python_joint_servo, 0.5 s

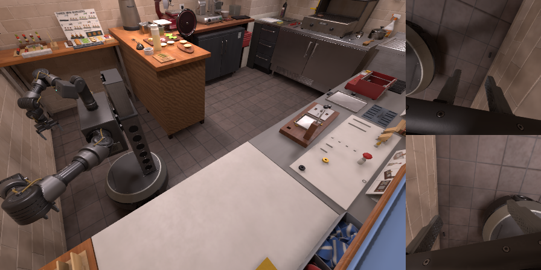R joints 120 51 -125 125 -71 9 -135, 430 -350 640, 0 0 -100, -91 -42 0, 110. L joints 118 51 -122 125 -72 8 83, 430 350 637, 0 0 -100, 97 23 0, 42. Torso joints 397. Base. Camera -89 1058 1580, -36 -60 -71, -86 51 0
right.servo_j([2.088, 0.887, -2.173, 2.179, -1.238, 0.156, -2.351])
right.gripper.move(0.110)
left.servo_j([2.056, 0.893, -2.135, 2.178, -1.262, 0.144, 1.452])
left.gripper.move(0.042)
torso.move(0.397)
base.move(0.000, 0.000, 0.000)

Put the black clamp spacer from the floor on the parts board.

right.servo_j([2.093, 0.887, -2.171, 2.178, -1.241, 0.161, -2.352])
left.servo_j([2.059, 0.895, -2.130, 2.180, -1.268, 0.148, 1.453])
torso.move(0.345)
